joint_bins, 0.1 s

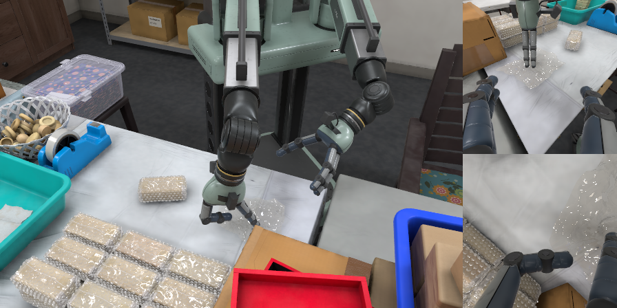R joints 24 84 171 -14 -79 -111, 589 -467 29, 0 -26 -97, 0 97 -26, 55, tips 0 28 107, 12 100 132, -12 100 132. L joints -23 78 100 60 -59 1, 542 -235 87, 9 -84 -53, -100 -7 -7, 126, tips 0 75 145, 12 -74 147, -12 -74 147. Torso joints 554. Camera 1093 -623 692, -71 28 -65, 37 93 -1

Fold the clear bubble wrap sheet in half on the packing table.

126 128 120 128 129 125 110 128 128 128 128 128 128 128 128 128 128 128 128 128 128 128 255 128 128 128 128 128 128 128 128 128 128
